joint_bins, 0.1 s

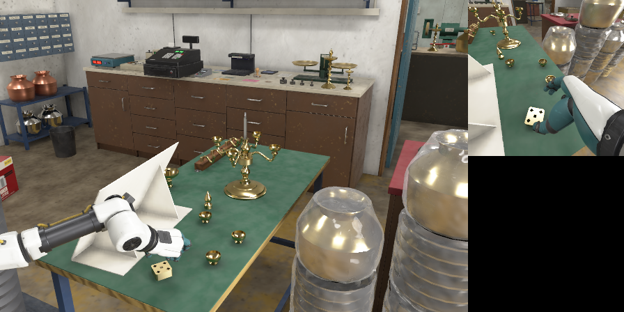R joints 19 61 85 84 -57 13, 540 -493 94, 11 54 -83, 98 -20 0, 74, tips 15 2 124, 24 91 125, 6 91 125, -10 40 66, -21 39 59. Torso joints 238. Base. Camera 194 -1374 740, 51 78 -37, 84 -55 -1

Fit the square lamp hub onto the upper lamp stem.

132 123 120 129 123 115 197 128 128 128 128 128 128 128 128 128 128 128 128 128 128 128 128 128 128 128
